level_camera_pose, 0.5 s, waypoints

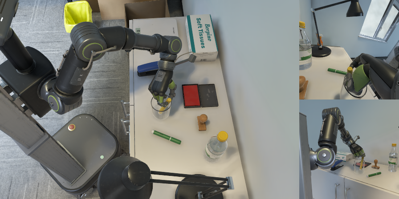R 44 874 458, 27 88 -40, -64 -15 -76, 6, tips 18 35 97, 21 64 97, 7 50 63, -12 47 57, -26 45 52. Camera 1793, -3 88 48, 100 3 0
R511719364527588460436485424006t500500500i500500500m500500500r500500500l500500500

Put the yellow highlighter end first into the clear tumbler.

R510722365527588460436486424000t500503499i500497499
